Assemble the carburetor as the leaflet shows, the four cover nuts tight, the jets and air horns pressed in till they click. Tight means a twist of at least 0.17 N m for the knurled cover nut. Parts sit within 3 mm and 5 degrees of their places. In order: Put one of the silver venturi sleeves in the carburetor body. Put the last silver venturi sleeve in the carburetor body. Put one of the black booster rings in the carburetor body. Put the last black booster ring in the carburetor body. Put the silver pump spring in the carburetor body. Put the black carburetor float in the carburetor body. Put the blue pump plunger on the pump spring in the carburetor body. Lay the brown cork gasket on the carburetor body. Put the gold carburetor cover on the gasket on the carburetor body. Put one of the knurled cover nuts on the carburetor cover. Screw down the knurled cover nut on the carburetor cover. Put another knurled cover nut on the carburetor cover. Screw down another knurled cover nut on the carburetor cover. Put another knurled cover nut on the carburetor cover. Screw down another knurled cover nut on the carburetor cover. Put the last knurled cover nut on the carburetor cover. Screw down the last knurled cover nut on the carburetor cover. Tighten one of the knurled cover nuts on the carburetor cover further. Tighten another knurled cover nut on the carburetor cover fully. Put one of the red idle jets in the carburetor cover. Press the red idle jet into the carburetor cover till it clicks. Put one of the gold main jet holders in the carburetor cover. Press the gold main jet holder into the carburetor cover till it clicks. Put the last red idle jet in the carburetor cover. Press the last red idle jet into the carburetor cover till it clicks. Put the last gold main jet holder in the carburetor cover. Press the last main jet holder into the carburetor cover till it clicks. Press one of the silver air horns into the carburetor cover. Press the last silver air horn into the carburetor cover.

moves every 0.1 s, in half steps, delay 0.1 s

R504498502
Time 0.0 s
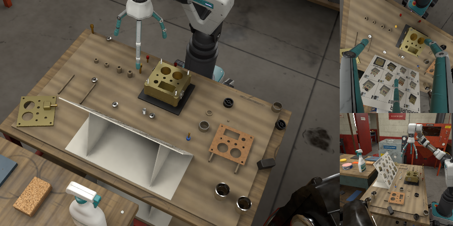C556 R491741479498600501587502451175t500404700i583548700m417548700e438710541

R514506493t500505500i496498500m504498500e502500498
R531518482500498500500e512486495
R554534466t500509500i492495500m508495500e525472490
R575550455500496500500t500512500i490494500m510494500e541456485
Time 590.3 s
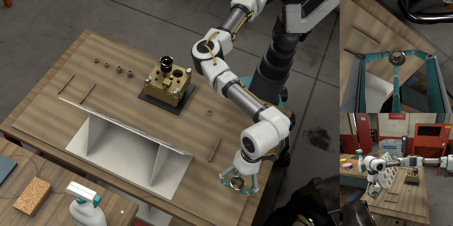C556 R572789379500600501467501406038t500475698i525514699m480511698e541735469

R445454638502486500500
R447456640502484500500
R447458640502484500500
R447458638504484500500
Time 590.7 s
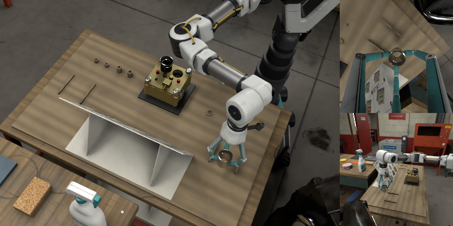C556 R563782401500600501475501403038t500475698i525514699m480511698e525732487

R445460636504486500500
R445460636502486498500i479486493m519492494
R445460638502486498500
R445462642502486500500
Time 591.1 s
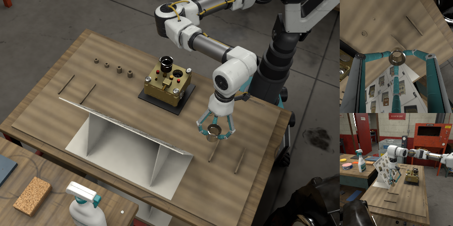C556 R554777422500600501482501402038t500475698i525514699m480511698e514727507

R445464640502486500500
R445466640502486500500
R445466640502486500500e478446654
R445468640502484500500e489452661
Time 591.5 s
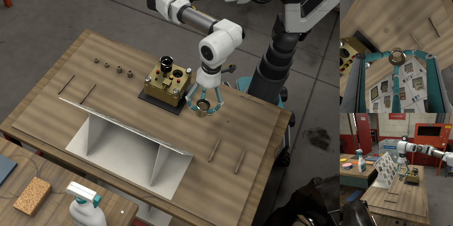C556 R545771444499600502490501400038t500475698i525514699m481511698e507718531

R443472640502484500500
R443478638502486498500
R447484632502486498500
R452490621502486500500
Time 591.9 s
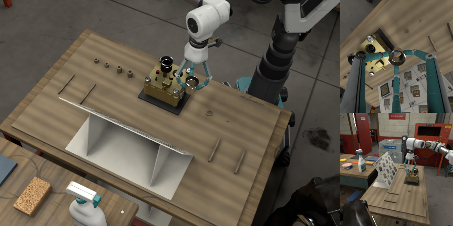C556 R535768466499600502498502400038t500475698i525514699m481511698e508711557

R461498603502486500500e530482620
R468506584502486500500
R478514558502488500500
R486520537500490500500
